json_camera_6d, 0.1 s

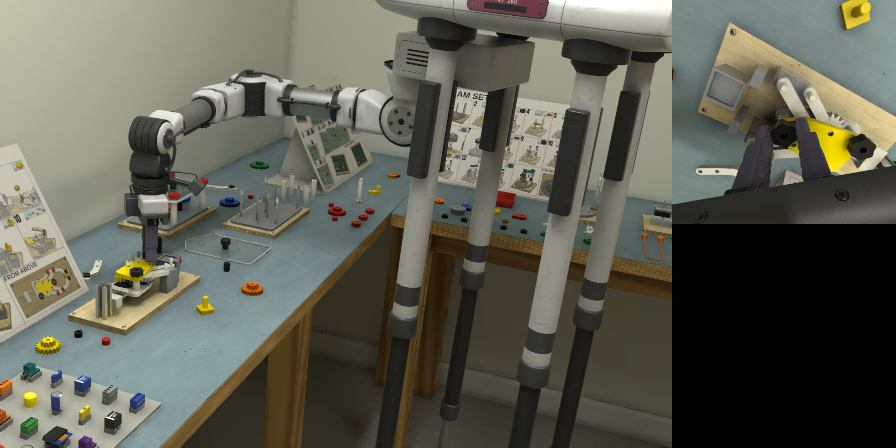R -350 53 1477, -9 94 33, 37 34 -87, 23. Base. Camera 661, 9 -94 -34
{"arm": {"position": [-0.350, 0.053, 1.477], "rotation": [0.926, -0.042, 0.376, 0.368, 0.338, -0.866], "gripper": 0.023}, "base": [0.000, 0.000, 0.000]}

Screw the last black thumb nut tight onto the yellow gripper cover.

{"arm": {"position": [-0.350, 0.052, 1.478], "rotation": [0.985, 0.137, -0.108, -0.146, 0.316, -0.938], "gripper": 0.000}, "base": [0.000, 0.000, 0.000]}
